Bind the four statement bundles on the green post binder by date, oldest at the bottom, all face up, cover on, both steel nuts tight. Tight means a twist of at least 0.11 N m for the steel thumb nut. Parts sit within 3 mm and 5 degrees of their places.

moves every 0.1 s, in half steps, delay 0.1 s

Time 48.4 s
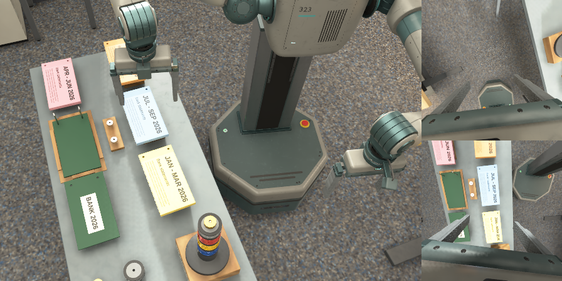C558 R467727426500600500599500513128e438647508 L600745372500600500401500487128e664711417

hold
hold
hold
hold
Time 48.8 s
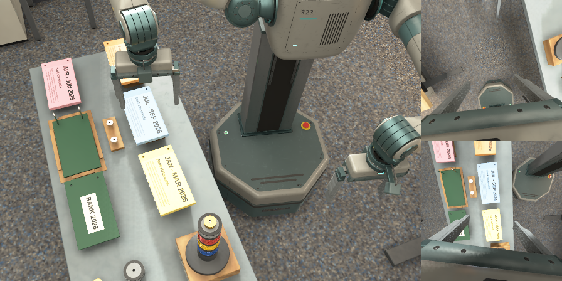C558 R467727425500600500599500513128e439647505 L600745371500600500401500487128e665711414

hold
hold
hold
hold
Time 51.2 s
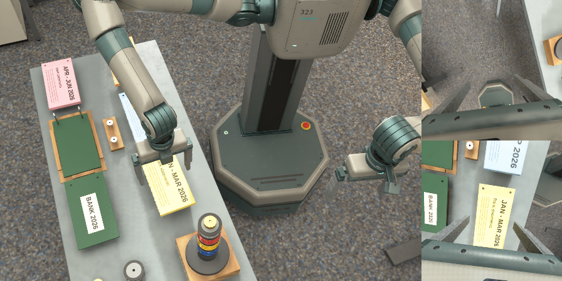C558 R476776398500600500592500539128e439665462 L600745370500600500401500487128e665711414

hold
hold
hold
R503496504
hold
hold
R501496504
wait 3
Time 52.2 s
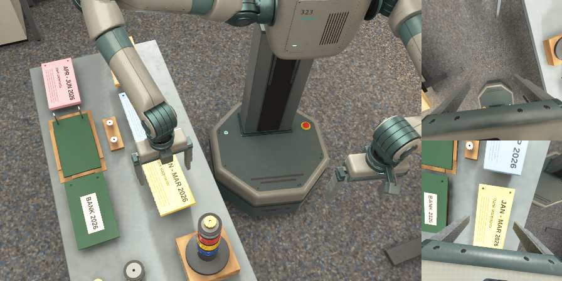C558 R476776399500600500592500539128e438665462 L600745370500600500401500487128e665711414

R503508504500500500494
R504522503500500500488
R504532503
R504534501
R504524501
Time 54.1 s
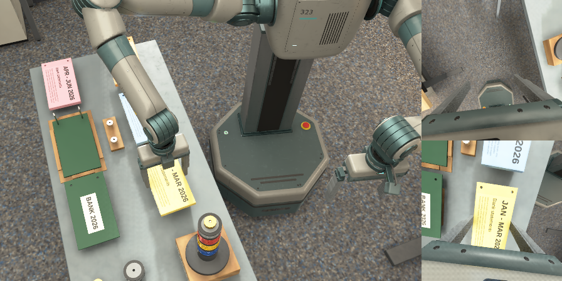C558 R477782399500600500592500539104e439667459 L600745370500600500401500487128e665711414

R499456504e500482514
R495440507
R472438516
R445452529
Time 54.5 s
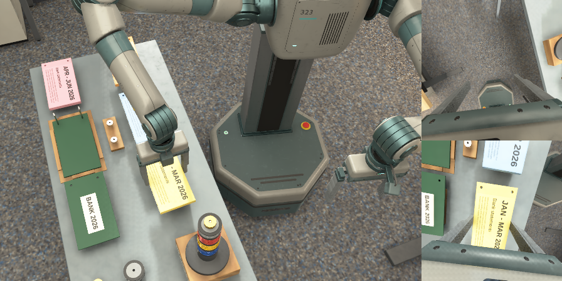C558 R477777399500600500592500539104e438665462 L600745370500600500401500487128e665711414

R418472539500502500500
R405486545e461528582
R397494548
R396496550
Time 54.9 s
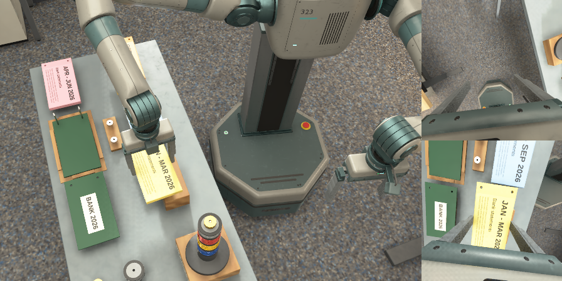C558 R466771404501600499592499538104e432668475 L600745370500600500401500487128e665711414

R392496553502502502500e491488566
R390498553
R388498551
R387500547500502502500
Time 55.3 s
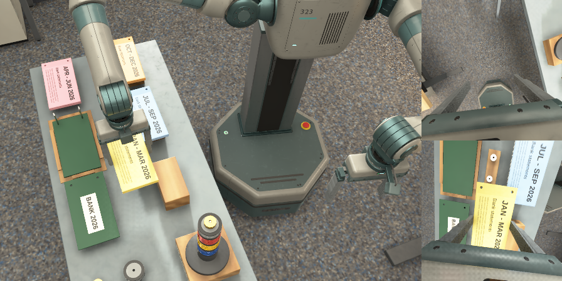C558 R448771411501600500593499538104e430667487 L600745370500600500401500487128e665711414

R389498547
R391498547500502502500
R391496547500502502500
R391496547
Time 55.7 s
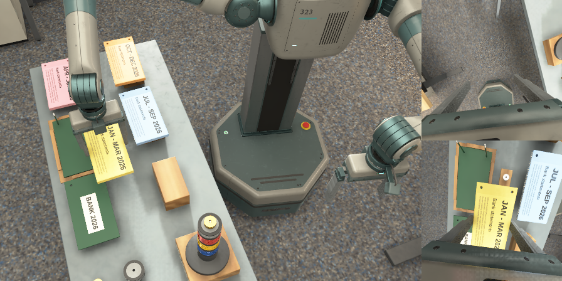C558 R430772419501600500593499537104e430665495 L600745370500600500401500487128e665711414

R391496547500502502500
R395498546e496504519
R413506542
R432514533
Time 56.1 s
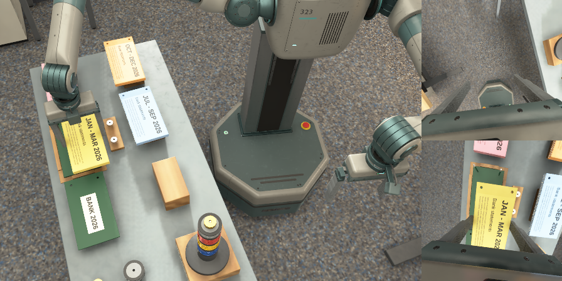C558 R412772426501600500593499536104e429665500 L600745370500600500401500487128e665711414

R459520522
R480520513
R493514507
hold
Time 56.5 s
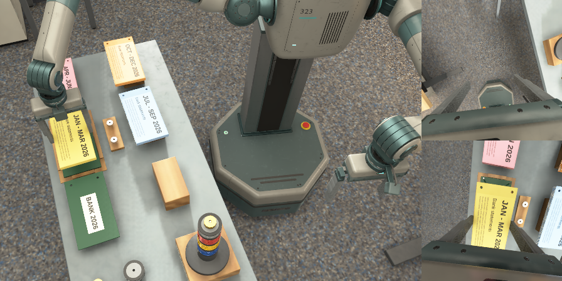C558 R403775430501600500593499536104e428667501 L600745370500600500401500487128e665711414

hold
hold
hold
R501496506
R499498510
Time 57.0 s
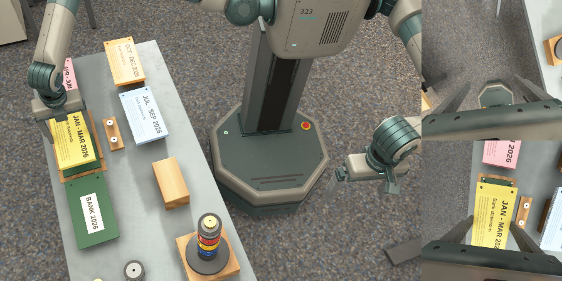C558 R403777430500600500593500536104e428667501 L600745370500600500401500487128e665711414

R496500519
R495502525
R494502529498502500500
R492502529
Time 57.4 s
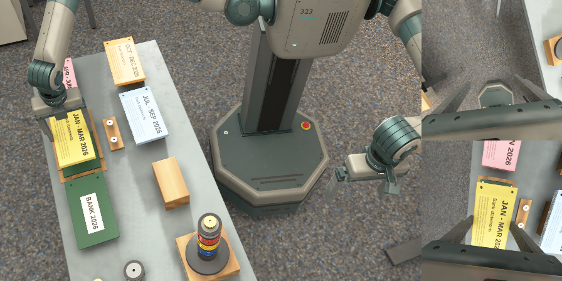C558 R402777433500600500593499536104e428667502 L600745370500600500401500487128e665711414

R493502525
R496502519
hold
R501498506
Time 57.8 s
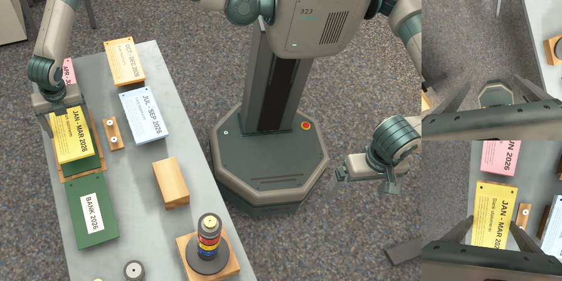C558 R401778436500600499594500535104e429666504 L600745370500600500401500487128e665711414

hold
hold
R502496502
R502498500502498502500
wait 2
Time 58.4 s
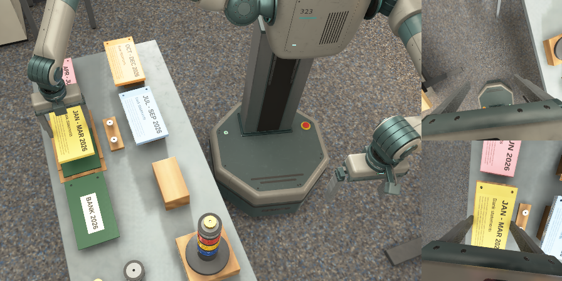C558 R401778437500600500594500535104e429666504 L600745370500600500401500487128e665711414

hold
hold
R500498502498500500500
R500502502
R500504502
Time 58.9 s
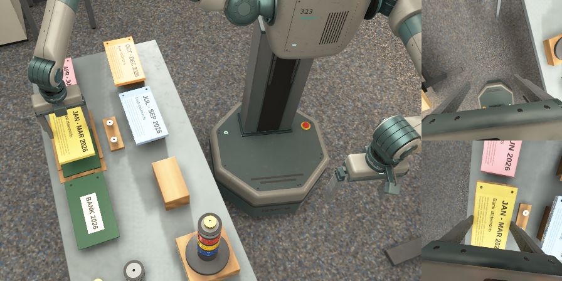C558 R401779436500600501593500536104e429666504 L600745370500600500401500487128e665711414

R502504502
R502502502
hold
hold
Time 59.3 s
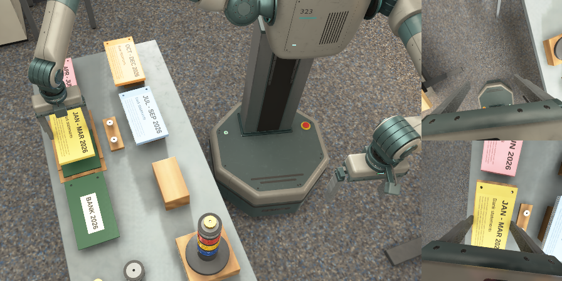C558 R401780436500600500593500536104e428667504 L600745370500600500401500487128e665711414

hold
R503498504
R503502504
R502508502
R500512502
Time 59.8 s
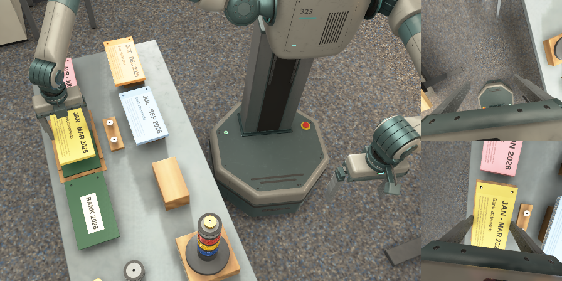C558 R401781436500600500593500536104e428667503 L600745370500600500401500487128e665711414

R500518502
R500522502
R502526502
R502526502
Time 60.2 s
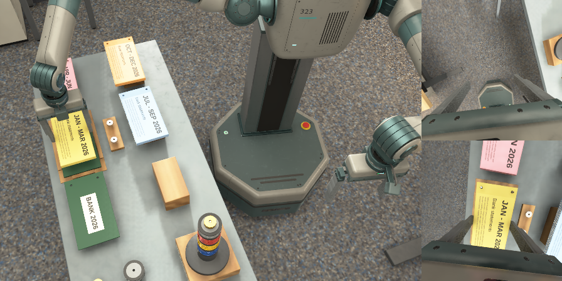C558 R401784436500600500593500536104e428669503 L600745370500600500401500487128e665711414

R502526502
R502526502
R502528502
R503528504
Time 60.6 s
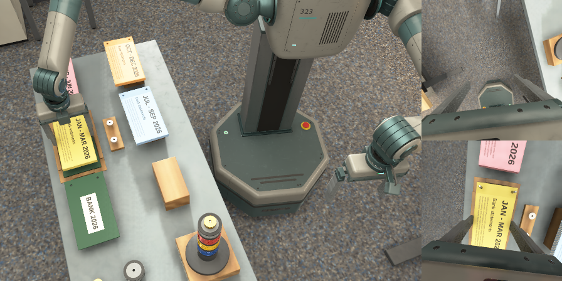C558 R401789436500600500593500536104e427671501 L600745370500600500401500487128e665711414

R501524504
R500520502
R500512500
R502508502
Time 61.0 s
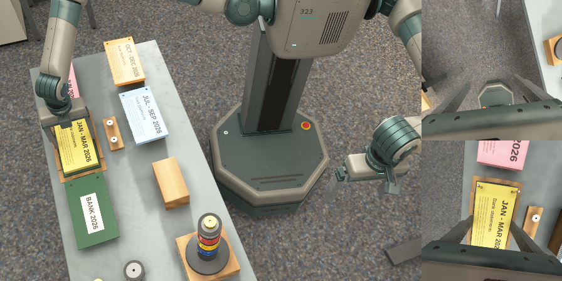C558 R401794436500600500593500536104e426674500 L600745370500600500401500487128e665711414

R502502502
hold
hold
R502500502500500498523
R502498502
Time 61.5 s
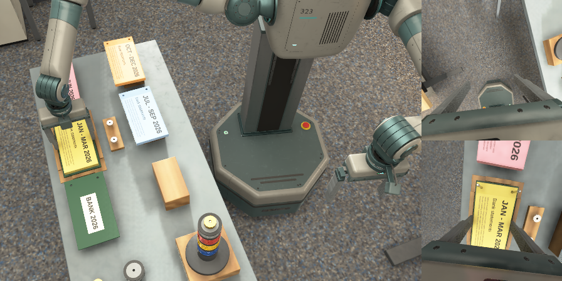C558 R401795436500600500593500536104e426675499 L600745370500600500401500487128e665711414

hold
hold
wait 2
R502496502
hold
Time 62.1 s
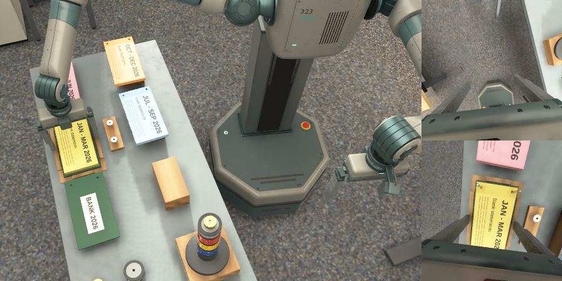C558 R401795436501600500593499536127e426675500 L600745370500600500401500487128e665711414

hold
R503488504
R503476504
R502454502
R500434502
R499416508
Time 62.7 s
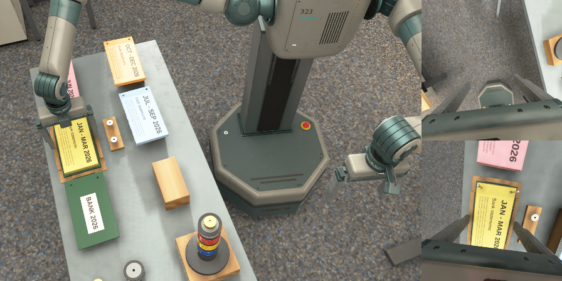C558 R401792436501600500593499536127e426673501 L600745370500600500401500487128e665711414

R497408521e520448526
R486422548500502500500
R476446576
R465472600
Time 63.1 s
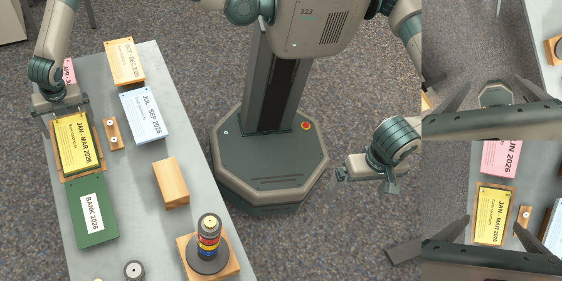C558 R400779439500600500593500536127e429665505 L600745370500600500401500487128e665711414

R459488612500502500500
R453496619
R454496623
R454498623
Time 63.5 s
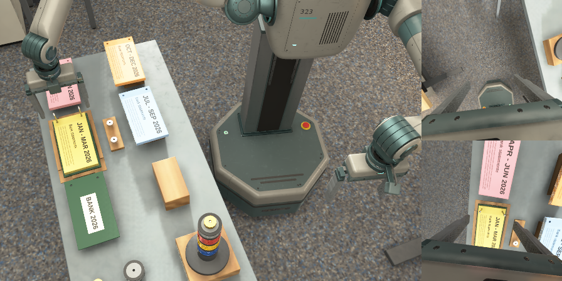C558 R393775456500600499594500535127e432660516 L600745370500600500401500487128e665711414

R456496621
R455496617500502500500e511500553
R457496615
R458502611
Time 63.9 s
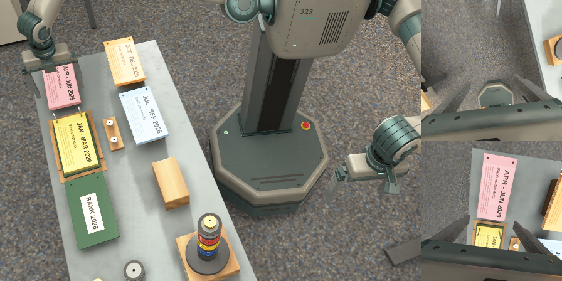C558 R386775475500600499594500535127e434660527 L600745370500600500401500487128e665711414

R463512602
R472530578
R481546551
R491548525
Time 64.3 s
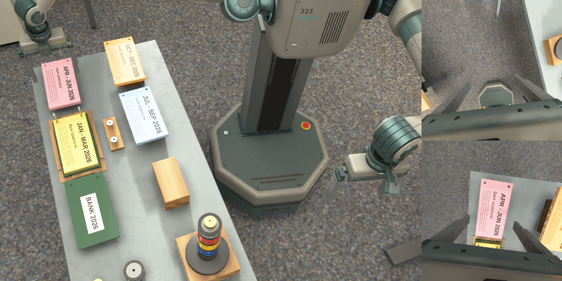C558 R379777491501600499594500534127e435662536 L600745370500600500401500487128e665711414

R495540511502500502500
R501524504
hold
hold
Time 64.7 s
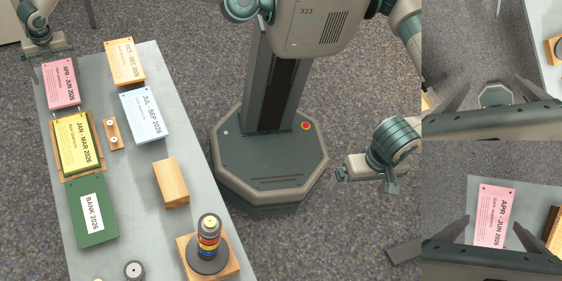C558 R378784494500600500594500534127e434667535 L600745370500600500401500487128e665711414

hold
hold
R502510502500502500494
R504522501500502500488
